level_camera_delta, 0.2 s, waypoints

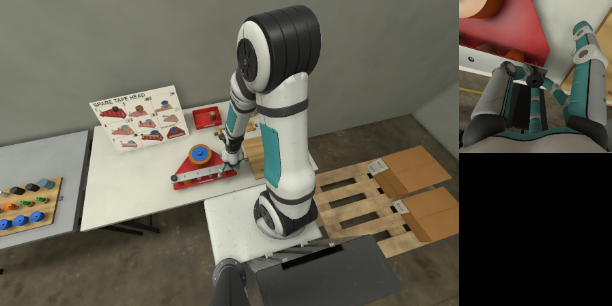R 12 793 378, -1 100 0, 93 1 -38, 24, tips 0 -20 146, 90 -29 145, 11 17 146, -13 16 147, -89 -29 145. Base. Head -15 61. Camera 1776, 0 87 49, 100 0 0

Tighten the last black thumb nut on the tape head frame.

R501499499500543499485t500536472i500500500m482474478r518469475l499500500 B500500500
